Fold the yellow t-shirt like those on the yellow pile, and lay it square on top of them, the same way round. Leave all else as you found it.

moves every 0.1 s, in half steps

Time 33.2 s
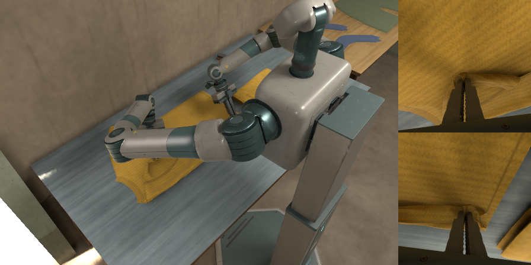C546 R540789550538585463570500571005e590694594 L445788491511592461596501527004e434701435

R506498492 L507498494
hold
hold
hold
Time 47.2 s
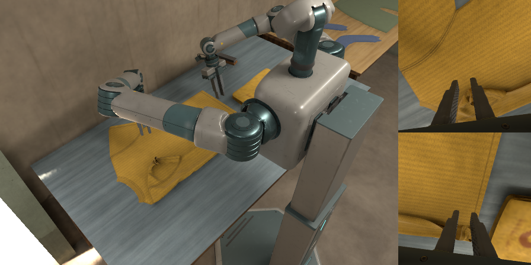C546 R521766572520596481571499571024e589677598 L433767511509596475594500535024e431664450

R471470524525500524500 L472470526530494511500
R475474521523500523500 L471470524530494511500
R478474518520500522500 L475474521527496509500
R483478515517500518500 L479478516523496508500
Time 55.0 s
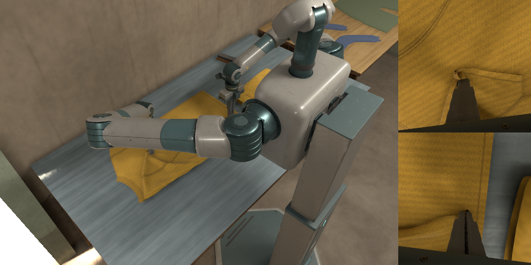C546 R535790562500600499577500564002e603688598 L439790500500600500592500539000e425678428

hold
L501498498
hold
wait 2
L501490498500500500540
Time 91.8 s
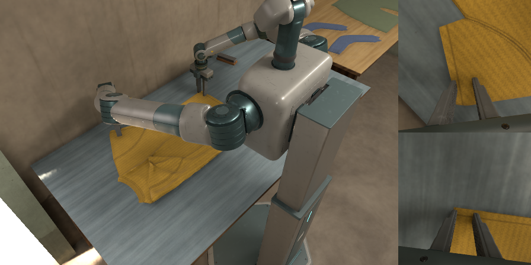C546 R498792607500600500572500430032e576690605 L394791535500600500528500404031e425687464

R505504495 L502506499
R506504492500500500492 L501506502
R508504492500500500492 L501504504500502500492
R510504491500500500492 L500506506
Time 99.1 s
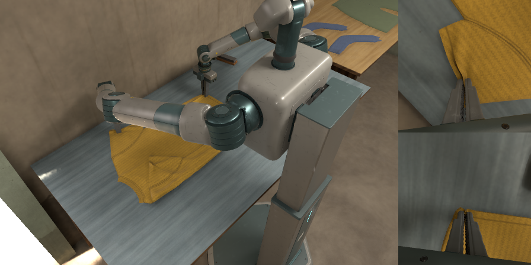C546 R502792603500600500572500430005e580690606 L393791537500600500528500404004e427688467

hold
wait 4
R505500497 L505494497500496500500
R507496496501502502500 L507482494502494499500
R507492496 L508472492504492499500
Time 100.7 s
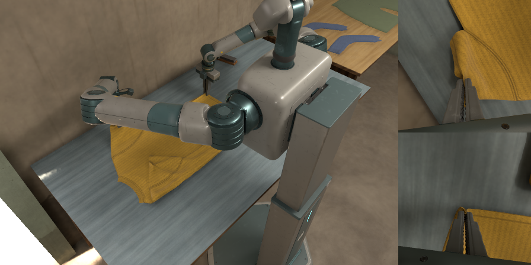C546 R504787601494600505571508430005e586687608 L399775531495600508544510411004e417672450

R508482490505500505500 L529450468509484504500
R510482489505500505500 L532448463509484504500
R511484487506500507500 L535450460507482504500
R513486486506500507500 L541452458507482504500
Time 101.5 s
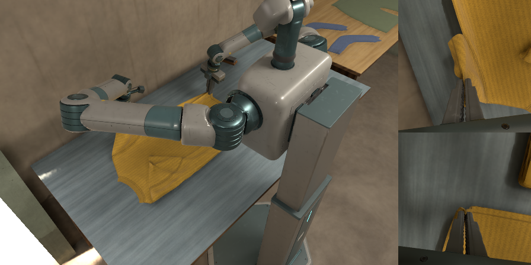C546 R508782597487598512570518431005e594686609 L413759517486597518560523424004e411659429

R517488485506500507500 L558472444508480506500
R514490484506500507500 L558478444508480506500
R514494484506500507500 L558484444508480506500
R516496483508500506500 L555490442508480508500e498500469
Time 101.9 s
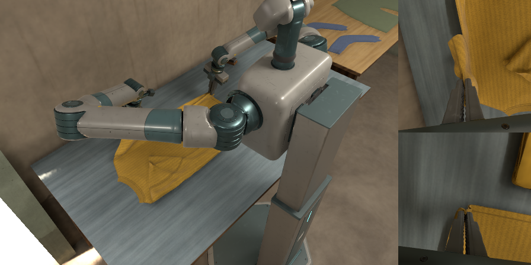C546 R510781595483597516569524432005e598686609 L422755507479596521568529433004e411657420

R516498483508500506500 L557496442506480509500e498506476
R516498483508500506500 L557500442506480509500
R517500485506500507500 L558506444506480509500
R515500486506500507500 L558512445506482509500
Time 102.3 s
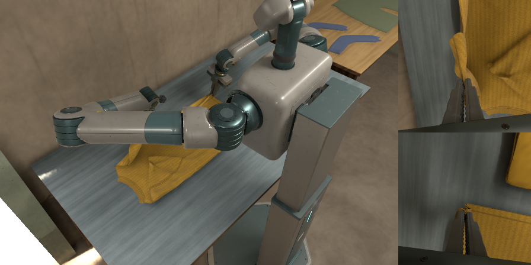C546 R513781592479596520568529433005e601687608 L432756498471593522574536443004e410660416

R515502486506500507500 L557518448506482509500
R512504484506500507500 L553522449506482509500
R512504484506500507500 L547526452506480509500
R511504487506500507500 L544530455504480509500e503550526
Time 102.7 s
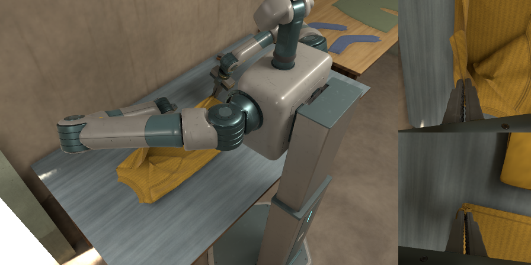C546 R515782590475594523567534434005e604689608 L441760489464591522578542453004e410667416

R513504488505500505500 L541534458504482509500e506554531
R512506489505500505500 L538536463504484509500e509558533
R512508489505500505500 L534538464504484509500e510562529
R510508489506500507500 L533540467504484507500
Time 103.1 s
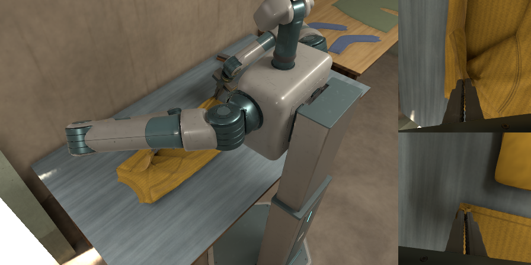C546 R517783588472593526566538435005e606691607 L447767483457588520580547462004e412677421

R508508490506500507500 L527540470503484510500
R506508492505500505500 L524538475503484510500
R504508493505500505500e498506499 L521538478502486508500
R505508495505500505500e498506499 L518536481504486507500
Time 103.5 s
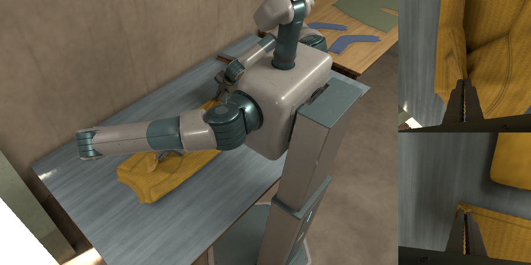C546 R518785587469591529565542436005e608693606 L451774479451586517580552470004e414689426

R505506495e501508498 L514536482502488508500
R505504495503500503500e503508497 L513534486502488508500
R505504495503500503500 L512530489502490506500
R503504497505500505500 L510528491502490506500
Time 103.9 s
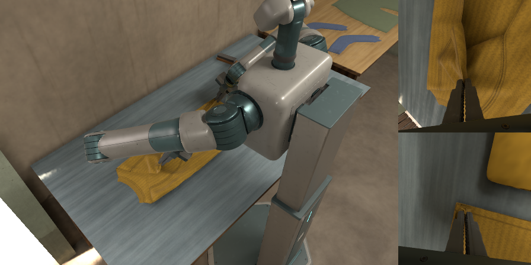C546 R518786586468589531564545437005e608694606 L453780476447583515580555476004e417697430

R501504498 L508526492503492505500
L505516495503494503500
hold
L501500498
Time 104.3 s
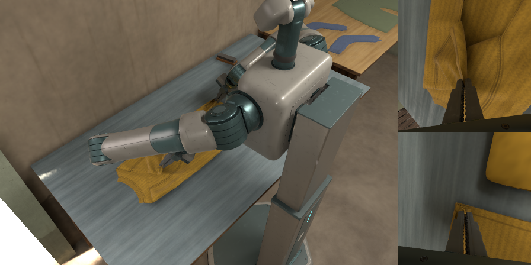C546 R518787586467589532563546438005e609695606 L454782476445582514580557480004e419702431

L501500498
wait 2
R501500498 L501502498
L501506498501500502500
R501504498 L501510498501500504500
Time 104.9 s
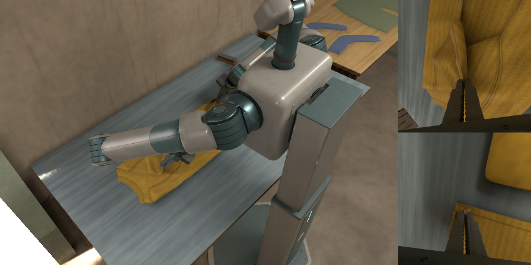C546 R519787586467589532563546438005e609696605 L454783476444582514579558480004e419702431

R501504498 L501512496502500506500
R501506496 L503514495502498506500
R501504496 L503514495502498506500
R501502496502500501500 L503512497
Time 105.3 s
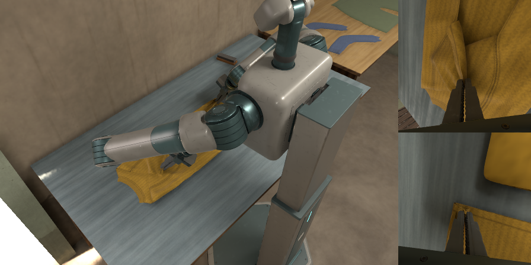C546 R519788586467589532563546438005e608696605 L454786475442580514577560481004e421706432

R501502498 L501510498501500504500
Le502500508
hold
hold
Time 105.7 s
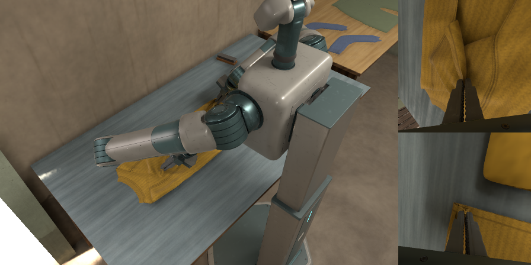C546 R519788586466588533563547438005e608697605 L454787475440579515577561481004e422707433

hold
hold
R505494495498500499518 L509494494499500496518
R508490490495500495500 L518488491500500492500
R513482486494500493500 L526482487498502484500
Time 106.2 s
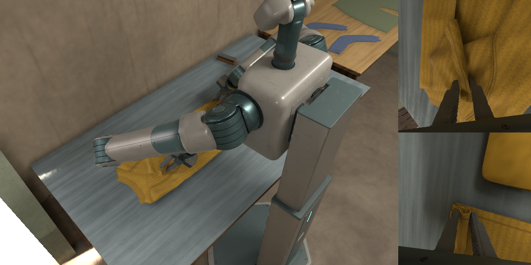C546 R519788585467589532564546438023e609696605 L456786475442580514578560480022e421706432

R516478483491498490500 L531476486497502480500
R518474483489498488500 L529472486493504475500
R516472483488500487500 L527470487491508473500
R513472486486500487500 L520468491490510471500
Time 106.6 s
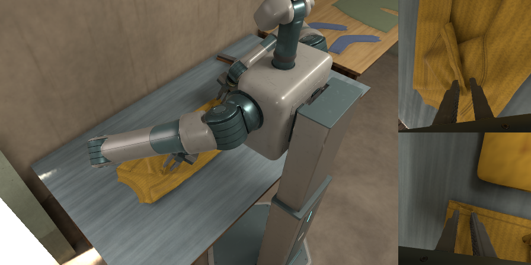C546 R522784583473593526567538436023e609693606 L461782473454588513585548477022e418701428

R512474489486500485500 L518468491490510471500
R510474491486500485500 L515466494492510471500e476430465
R510472491486500485500 L514464498492512471500
R508466490488500485500 L511460503491514473500
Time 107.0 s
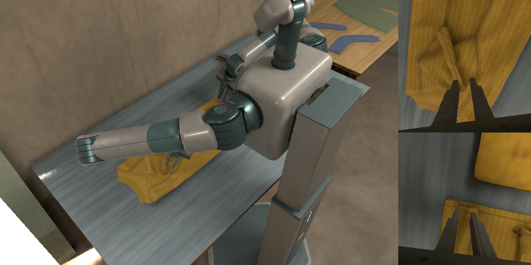C546 R524780581481596518569526433023e607688608 L463776472470595510590531469022e414690422

R508462490488500485500 L510454508490518478500
R505458488486500487500 L506450509491522480500
R503456489486500487500e479466508 L504448509491524480500
R503452487486500487500 L505446511489524480500
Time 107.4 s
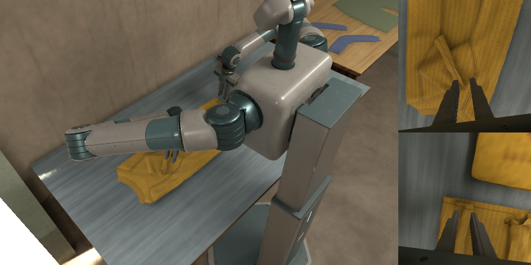C546 R525773580489599510571515431023e605683609 L464768473484598507588517456022e411678418

R500446485488500487500 L506444515489522482500
R499446488488500487500 L505442517492522484500
R499448488488500487500 L503446520492520484500
R499456490491500490500 L502454516493516487500
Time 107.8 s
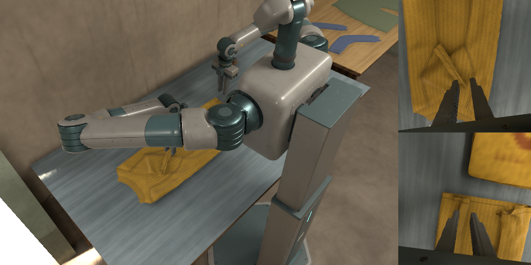C546 R524764578497600503572504431023e602677610 L465759476495600503583505444022e410667417

R500466492492500494500 L501466512496512491500
R503480495 L502478506
R501490498 L501490502499502496500
R501496498499500498500
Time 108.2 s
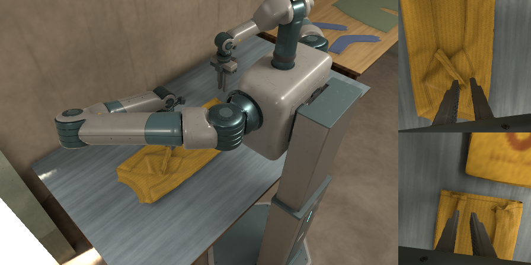C546 R525760577500600499572500431023e601675611 L465754478500600501580501440022e410663418

L500498500500500500500
hold
hold
B499494503
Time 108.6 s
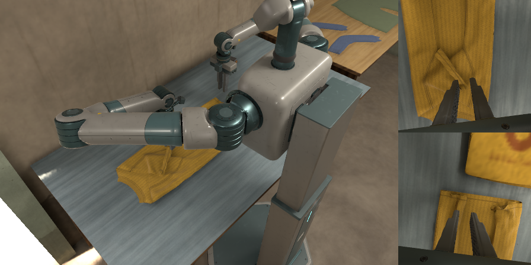C546 R524760577500600499572499431023e601675611 L465754478500600501580500440022e410663418

B496484508
B493472514
B491461519
B489451523
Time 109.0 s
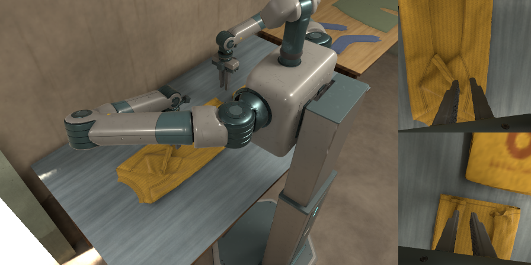C546 R528760581501600500575499433023e604675618 L472754480500600501582500443022e421663418

B487444527
B486440530
B486437531
B486436531
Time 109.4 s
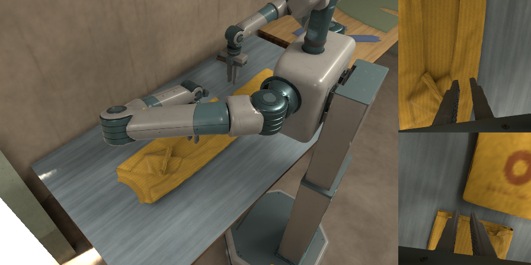C546 R539760592500600499580499440023e610675635 L492754487500600501587500450022e445663420

B487438531
B487442529
B488447526
B490455522
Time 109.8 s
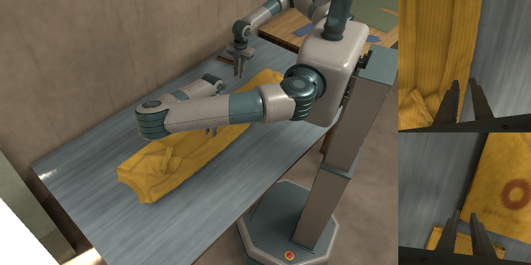C546 R547760605500600499585499447023e614675653 L510754496500600500591500458022e469663425

B492465517
B494476512
B497488506
R498496494
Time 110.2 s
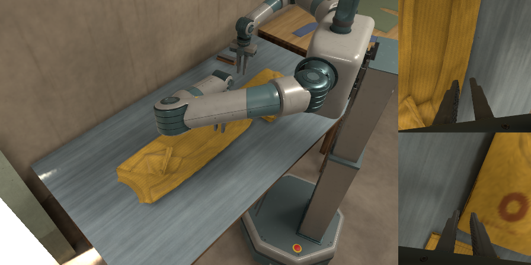C546 R551760610500600499587499451023e615675661 L518754500500600500592501461022e479663427

hold
hold
hold
hold
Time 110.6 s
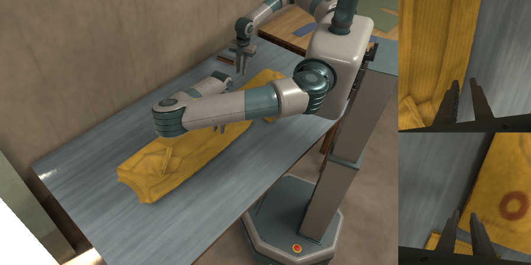C546 R550760609501600500587499451023e616675661 L517754499500600501592500461022e479663427

hold
hold
hold
R499498496500500500525 L502500499500500500526
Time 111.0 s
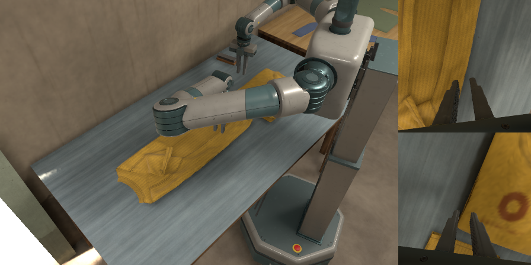C546 R551760610500600499587499450023e616675661 L517754500500600501592500461022e479663428

R494498493498502501500 L510502508499502502500
R487500489495502503500 L520504520497504503500
R473504482489504507500 L532508537493508506500
R463506479486506508500 L540514550489510507500
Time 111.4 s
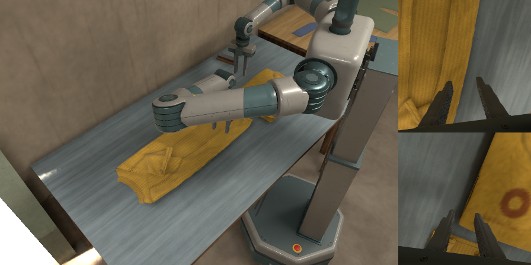C546 R548760608499600497586499449048e615676661 L520755503498600499591501459048e478664435

R454510475484510508500 L549520560488514509500
R451512471482510511500 L554522564486514510500
R448514468480510511500 L558524565486516510500
R450516468480510511500 L558526565486516510500
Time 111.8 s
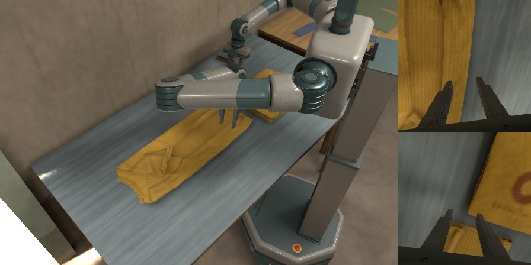C546 R539762604493599486583498445048e613679660 L528759514492599491587502451048e477668462

R450518468480510511500 L558528563487516512500e531524657
R451518470481510513500 L554530562487516512500
R451520470481510513500 L554532562487514512500
R451522471481510513500 L553532561486514510500
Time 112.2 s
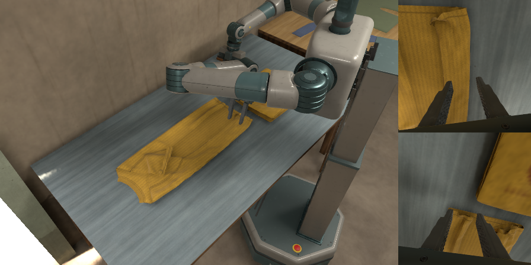C546 R531766599486596475580497440048e612684659 L538764525484597483582503443048e484673489

R451524470481510513500 L553532561485514512500
R448526468481510513500 L553532561485516514500
R448530468481508515500e488534487 L555534560484516517500
R451534470481508515500 L556534562482516519500
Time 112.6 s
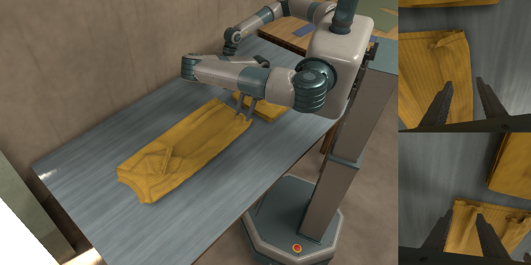C546 R521771594477591465577495436048e610690657 L547770537475594475576504435048e496678512

R458536474483508515500 L555538558483514521500
R467540478483510513500 L551540551483514523500
R479542483485508512500 L538544534485512521500
R488544487488504511500 L524544519486510516500
